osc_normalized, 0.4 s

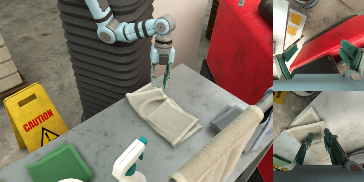R 348 -219 69, 4 -19 -98, 88 47 -5, 35. L 551 212 264, 0 0 -100, 0 100 0, 120. Camera 569 -896 714, -31 65 -70, 91 42 -1

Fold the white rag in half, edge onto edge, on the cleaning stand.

[-0.063, -0.004, -0.010, 0.085, -0.204, -0.755, 0.36, 0.000, 0.000, 0.000, 0.000, 0.000, 0.000, -1.00]
